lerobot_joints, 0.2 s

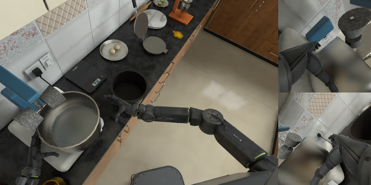R joints 68 -9 -95 61 -88 -12 -107, 509 323 173, -26 97 3, 97 26 -4, 81, tips 13 -31 89, 18 110 90, 3 111 90, -11 111 87, -26 105 71. L joints -22 51 43 71 141 -62 4, 407 577 171, 53 -85 3, -85 -53 4, 81, tips 12 31 88, 18 -110 90, 3 -111 91, -10 -111 88, -26 -105 70. Torso joints 732. Camera 200 321 906, 45 -20 -87, -21 -97 11
{"right_j1.pos": 67.9, "right_j2.pos": -8.5, "right_j3.pos": -94.6, "right_j4.pos": 61.1, "right_j5.pos": -88.4, "right_j6.pos": -12.5, "right_j7.pos": -107.3, "right_grip.pos": 100, "right_thumb_x.pos": 12.7, "right_thumb_y.pos": -31.4, "right_thumb_z.pos": 89.3, "right_index_x.pos": 17.9, "right_index_y.pos": 110.0, "right_index_z.pos": 90.0, "right_middle_x.pos": 3.1, "right_middle_y.pos": 110.5, "right_middle_z.pos": 90.5, "right_ring_x.pos": -10.7, "right_ring_y.pos": 110.6, "right_ring_z.pos": 87.5, "right_little_x.pos": -25.8, "right_little_y.pos": 104.6, "right_little_z.pos": 70.7, "left_j1.pos": -22.1, "left_j2.pos": 51.5, "left_j3.pos": 43.1, "left_j4.pos": 71.2, "left_j5.pos": 141.4, "left_j6.pos": -61.8, "left_j7.pos": 3.9, "left_grip.pos": 100, "left_thumb_x.pos": 12.3, "left_thumb_y.pos": 31.2, "left_thumb_z.pos": 88.4, "left_index_x.pos": 17.7, "left_index_y.pos": -109.9, "left_index_z.pos": 89.5, "left_middle_x.pos": 2.9, "left_middle_y.pos": -110.9, "left_middle_z.pos": 90.8, "left_ring_x.pos": -10.5, "left_ring_y.pos": -111.2, "left_ring_z.pos": 87.7, "left_little_x.pos": -26.1, "left_little_y.pos": -105.3, "left_little_z.pos": 69.7, "t1.pos": 731.7}

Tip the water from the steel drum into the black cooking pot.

{"right_j1.pos": 67.8, "right_j2.pos": -8.6, "right_j3.pos": -94.5, "right_j4.pos": 60.9, "right_j5.pos": -88.3, "right_j6.pos": -12.4, "right_j7.pos": -107.4, "right_grip.pos": 100, "right_thumb_x.pos": 13.2, "right_thumb_y.pos": -30.7, "right_thumb_z.pos": 89.0, "right_index_x.pos": 17.8, "right_index_y.pos": 109.3, "right_index_z.pos": 90.7, "right_middle_x.pos": 3.1, "right_middle_y.pos": 110.6, "right_middle_z.pos": 90.4, "right_ring_x.pos": -10.7, "right_ring_y.pos": 110.6, "right_ring_z.pos": 87.4, "right_little_x.pos": -26.0, "right_little_y.pos": 104.9, "right_little_z.pos": 69.8, "left_j1.pos": -22.0, "left_j2.pos": 51.4, "left_j3.pos": 43.0, "left_j4.pos": 71.2, "left_j5.pos": 141.4, "left_j6.pos": -61.8, "left_j7.pos": 3.8, "left_grip.pos": 100, "left_thumb_x.pos": 12.3, "left_thumb_y.pos": 31.3, "left_thumb_z.pos": 88.3, "left_index_x.pos": 17.7, "left_index_y.pos": -109.4, "left_index_z.pos": 89.9, "left_middle_x.pos": 2.9, "left_middle_y.pos": -111.1, "left_middle_z.pos": 90.8, "left_ring_x.pos": -10.4, "left_ring_y.pos": -111.3, "left_ring_z.pos": 87.6, "left_little_x.pos": -25.8, "left_little_y.pos": -105.1, "left_little_z.pos": 69.8, "t1.pos": 731.7}
